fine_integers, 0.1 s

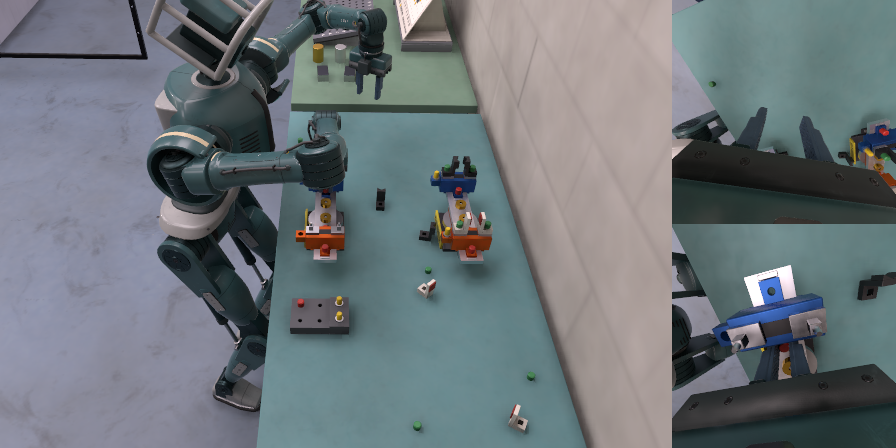R 285 50 96, 0 0 -100, 97 25 0, 15. L 336 338 228, 1 0 -100, 96 -28 1, 47. Base. Camera 581 -1073 1110, -16 69 -70, 97 24 2
28518,5036,9608,-19231,-24810,22,1474,33578,33760,22828,25044,18824,71,4679,0,0,0

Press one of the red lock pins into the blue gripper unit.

28521,5036,8510,-19213,-24800,41,0,33608,33782,22788,25046,18826,58,4679,3,-13,2
